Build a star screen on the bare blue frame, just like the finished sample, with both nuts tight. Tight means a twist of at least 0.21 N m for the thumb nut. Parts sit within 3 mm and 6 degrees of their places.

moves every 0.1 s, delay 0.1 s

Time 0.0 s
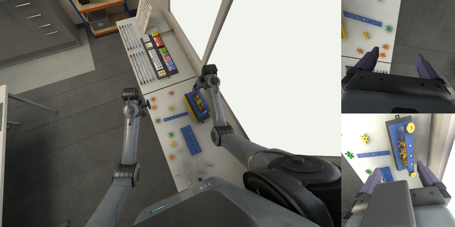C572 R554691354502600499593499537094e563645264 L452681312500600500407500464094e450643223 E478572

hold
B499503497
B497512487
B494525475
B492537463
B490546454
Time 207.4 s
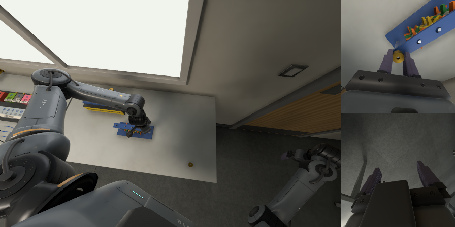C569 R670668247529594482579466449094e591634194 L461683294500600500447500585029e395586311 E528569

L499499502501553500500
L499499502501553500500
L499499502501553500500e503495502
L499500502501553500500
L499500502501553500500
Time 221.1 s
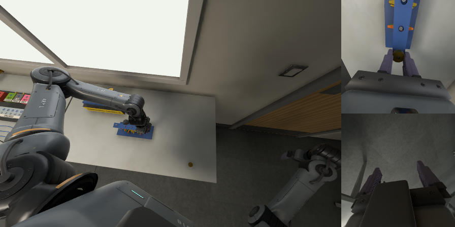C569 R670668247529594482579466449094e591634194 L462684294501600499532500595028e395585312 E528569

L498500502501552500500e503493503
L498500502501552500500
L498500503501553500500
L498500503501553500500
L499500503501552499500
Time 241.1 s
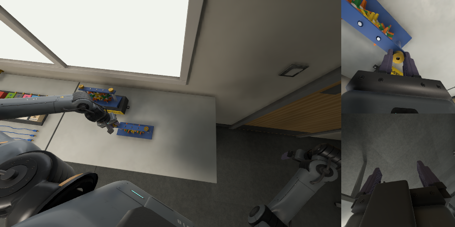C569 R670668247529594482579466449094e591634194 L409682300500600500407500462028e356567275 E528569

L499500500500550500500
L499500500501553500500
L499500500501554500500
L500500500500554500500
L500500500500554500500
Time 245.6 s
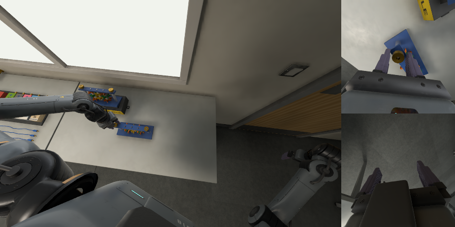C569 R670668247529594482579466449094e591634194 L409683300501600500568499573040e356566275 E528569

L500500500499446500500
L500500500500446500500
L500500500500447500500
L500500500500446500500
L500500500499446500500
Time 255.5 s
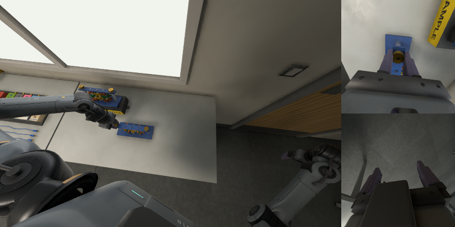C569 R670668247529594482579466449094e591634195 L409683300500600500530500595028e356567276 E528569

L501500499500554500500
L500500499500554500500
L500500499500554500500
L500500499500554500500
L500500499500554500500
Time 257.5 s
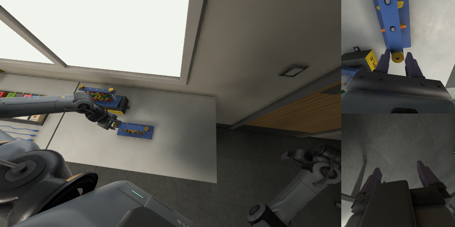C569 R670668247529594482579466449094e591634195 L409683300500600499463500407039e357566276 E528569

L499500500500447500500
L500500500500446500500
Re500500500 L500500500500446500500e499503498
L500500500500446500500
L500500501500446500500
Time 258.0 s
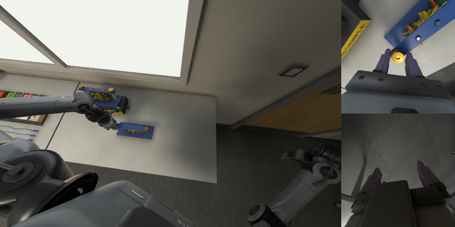C569 R670668247529594482579466449094e590634195 L409683300501600500559499420039e356567276 E528569

L500500500499446500500
L500500500499447500500
L500500499500446500500
L500500500500446501500
L500500501500446501500
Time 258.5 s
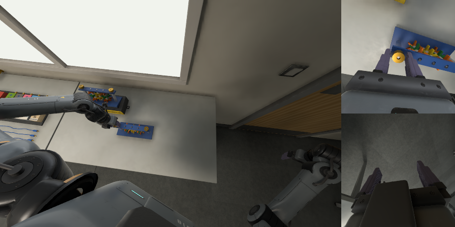C569 R670668247529594482579466449094e590634195 L409683300501600500600499509039e356567276 E528569

L500500501500446500500
L500500500500447500500
L500500499500447500500
L501500500500446500500
L500499500500446500500
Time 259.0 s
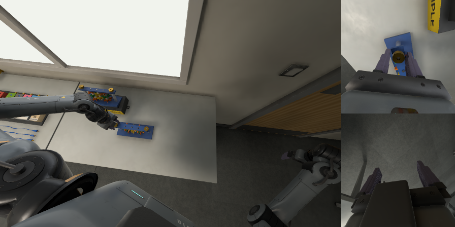C569 R670668247529594482579466449094e590634195 L409683300500600500544500590039e357567276 E528569

Re500500500 L500499500500446500500e499503498
L500500500500446500500
L501500500500446500500
L499500499499447500500
L500500500499447500500
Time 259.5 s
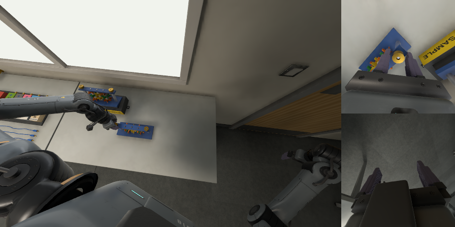C569 R670668247529594482579466449094e591634195 L410683300500600500446500584039e356567275 E528569

L500500500500446500500
L500500500500446500500
L499500500500446500500
L500500500500448500483
L500500500500455500500
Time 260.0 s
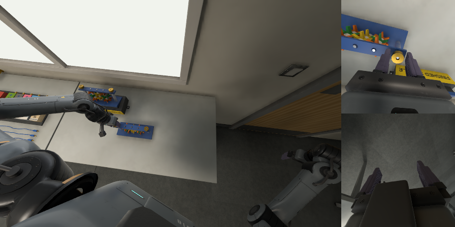C569 R670668247529594482579466449094e590634195 L409683300500600500401500488039e356567276 E528569

L500500500500465500500
L500500500500480500500
hold
hold
hold
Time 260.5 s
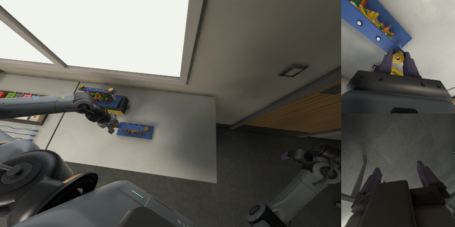C569 R670668247529594482579466449094e590634195 L409683300500600500410500456029e356567276 E528569

hold
L499500500500514500490
L499500500500529500500
L499500500500541500500
L499500500500550500500
L500500500500553500500
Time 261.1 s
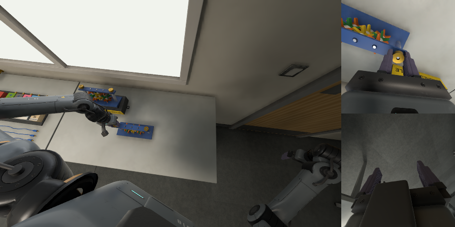C569 R670668247529594482579466449094e590634195 L409683300500600500400500503029e356567276 E528569

L500500501500554500500
L500500501500554500500
L500500500500554500500
L500500500500554500500
L500500500500554500500
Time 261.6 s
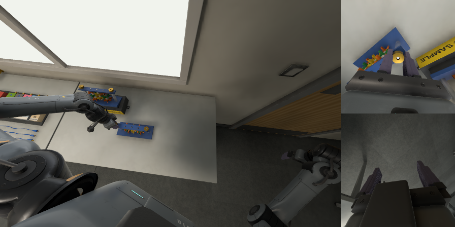C569 R670668247529594482579466449094e590634195 L410683300500600500451500587029e357566276 E528569

L500500500500554500500
L500500500500553500500
L500500500500553499500
L500500500500554499500
L500500500500554500500
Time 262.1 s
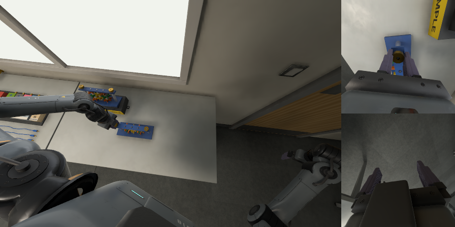C569 R670668247529594482579466449094e591634195 L409683300501600500549500587029e357566277 E528569

L500500500501554500500
Re500500500 L500500499501554500500e499502497
L500500499500554500500
L500500499500554500500
L500501499500554500500
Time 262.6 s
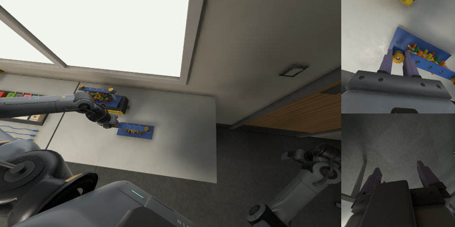C569 R670668247529594482579466449094e591634195 L409683300500600500600500503029e357567276 E528569

L500501499500554500500
L499501499500554500500
L499501499500553500500
L499501499500553500500
L499501499500554500500
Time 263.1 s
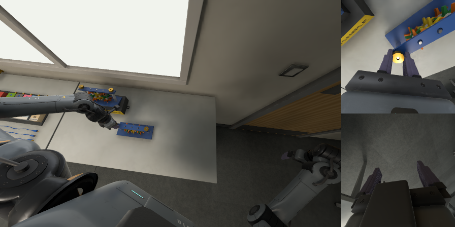C569 R670668247529594482579466449094e590634195 L409684300500600500555500417029e357566276 E528569

L499501499500552500500
L500500500500488500500
hold
hold
L501500500
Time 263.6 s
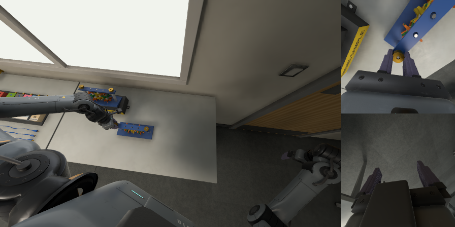C569 R670668247529594482579466449094e591634195 L409684300500600500537500407028e357566277 E528569

hold
L501500500500502500500
L501500500500507500500
L501500500500512500500
L501500500500515500500
L501500500500514500500
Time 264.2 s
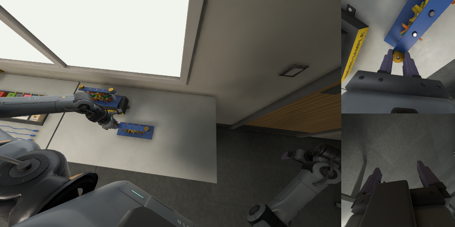C569 R670668247529594482579466449094e591634195 L409684300500600500529500404028e357566277 E528569

L501500500500508500500
hold
hold
L501500500500505500500
L501500500500510500500
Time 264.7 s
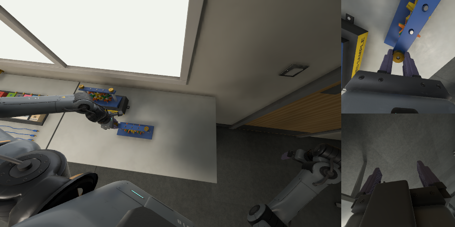C569 R670668247529594482579466449094e591634195 L409684300500600500517500401028e357566277 E528569

L501500500500511500500
L501500500500511500500
hold
L501500499500503500500
hold
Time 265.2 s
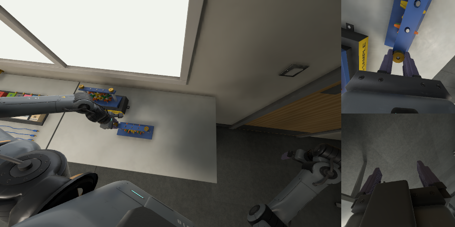C569 R670668247529594482579466449094e591634195 L409684300500600500502500400028e357566277 E528569

hold
L501500499500501500517
hold
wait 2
L500500500
hold
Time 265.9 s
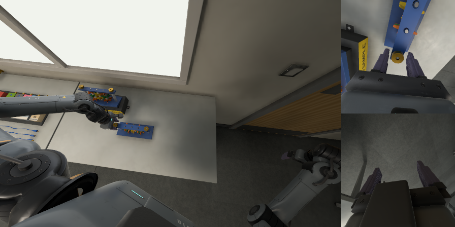C569 R670668247529594482579466449094e590634195 L409684300500600500501500400045e357566277 E528569

hold
hold
L499494500500500500540
L497487500499500500540
L492478499499500500540
L485472498500500500540
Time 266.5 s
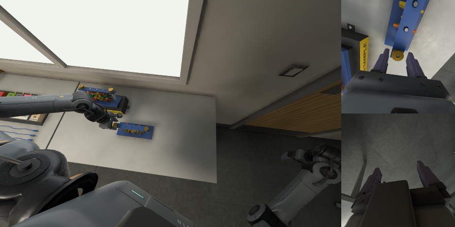C569 R670668247529594482579466449094e590634195 L408681300500600500500500400045e356565275 E528569

L474473495500500500540e487477466
L465477494500500500539e488475461
L460482493
L458486492
L463489492
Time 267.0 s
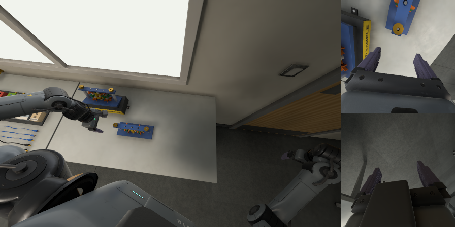C569 R670668247529594482579466449094e590634195 L393668297500600500500500400085e351552258 E528569

L471491493
L481494495
L489497498
L495499499
hold
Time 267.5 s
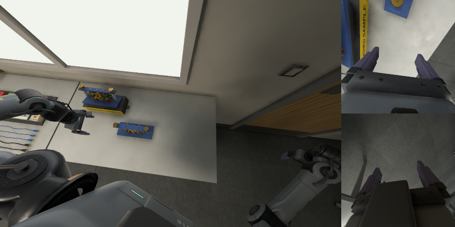C569 R670668247529594482579466449094e591634195 L379663294500600500500500400093e351544247 E528569

hold
hold
hold
hold
hold
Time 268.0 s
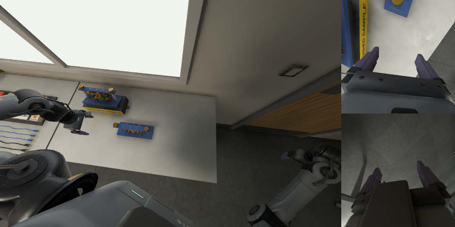C569 R670668247529594482579466449094e590634195 L379663294500600500500500400093e351544247 E528569

hold
hold
hold
hold
hold
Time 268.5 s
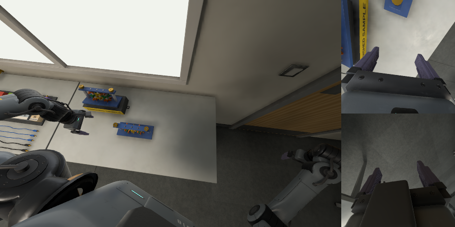C569 R670668247529594482579466449094e591634195 L379663294500600500500500400093e351544247 E528569

done
